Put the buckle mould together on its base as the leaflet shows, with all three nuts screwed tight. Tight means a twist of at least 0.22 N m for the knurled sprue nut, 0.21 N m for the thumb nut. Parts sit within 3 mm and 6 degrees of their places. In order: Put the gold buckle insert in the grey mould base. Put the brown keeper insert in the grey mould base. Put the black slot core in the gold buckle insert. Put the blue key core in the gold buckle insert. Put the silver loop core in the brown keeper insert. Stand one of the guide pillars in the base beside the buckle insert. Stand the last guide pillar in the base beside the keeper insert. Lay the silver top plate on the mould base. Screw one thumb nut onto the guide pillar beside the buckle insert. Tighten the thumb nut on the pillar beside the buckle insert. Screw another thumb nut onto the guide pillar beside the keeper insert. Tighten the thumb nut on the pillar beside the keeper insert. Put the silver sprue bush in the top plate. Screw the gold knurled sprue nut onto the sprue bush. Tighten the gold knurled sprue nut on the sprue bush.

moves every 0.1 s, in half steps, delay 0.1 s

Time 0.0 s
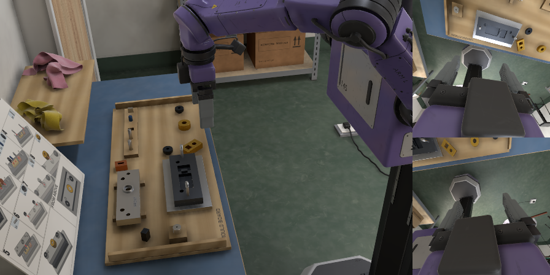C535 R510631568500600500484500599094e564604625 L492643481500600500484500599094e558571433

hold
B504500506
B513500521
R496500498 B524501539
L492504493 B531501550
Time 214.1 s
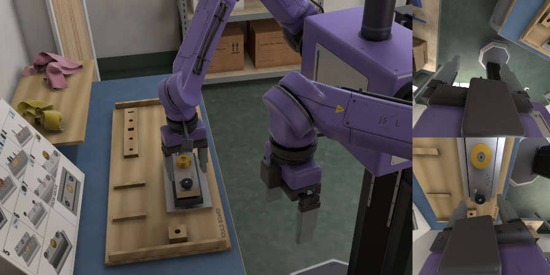C535 R480680478500600500594500534070e520571526 L526644397500600500467500594094e604598367

R527426558502460499500
R528438564502456499500
R531450565502456499500
R529464557502462499500
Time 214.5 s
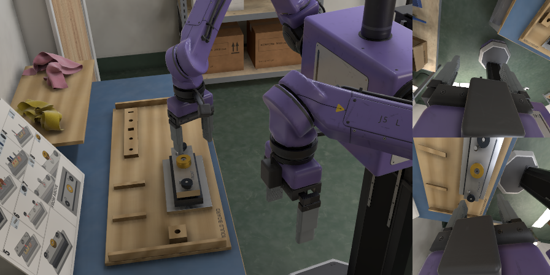C535 R485667488500600500583501556070e526563541 L526643397500600500467500594094e604598367

R525476548502468499500
R518490536502476499500
R512502525502482499500
hold
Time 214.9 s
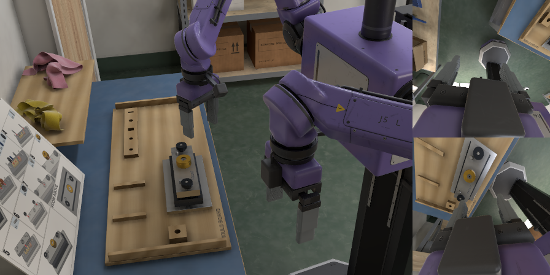C535 R490663497500600500570500571070e530560552 L526643397500600500467500594094e604598367

R503504505
hold
hold
hold
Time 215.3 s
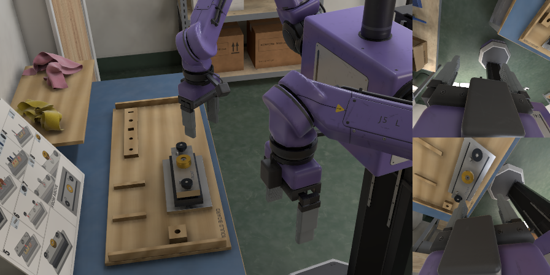C535 R490664498500600500568500573070e530560554 L526644397500600500467500594094e604598367

hold
hold
hold
hold
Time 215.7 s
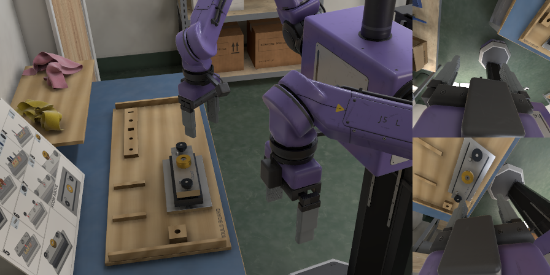C535 R490664498500600501568500573070e530560554 L526643397500600500467500594094e604598367

hold
hold
hold
hold
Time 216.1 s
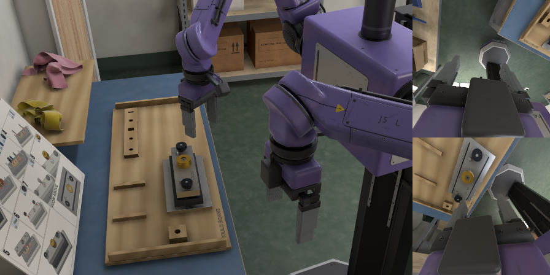C535 R490664498500600501568500573070e530560554 L526643397500600500467500594094e604598367

done
